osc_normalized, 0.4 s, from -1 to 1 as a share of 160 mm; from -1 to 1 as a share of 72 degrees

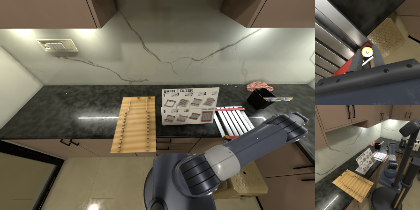R 316 -615 55, 0 0 -100, -43 -90 0, 26. Base. Head 0 52. Camera 16 151 787, 62 0 -78, 0 -100 0

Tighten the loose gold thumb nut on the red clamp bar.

[0.000, 0.003, -0.001, -0.007, 0.001, -0.615, 1.00, 0.000, 0.000, 0.000, 0.000, 0.000]
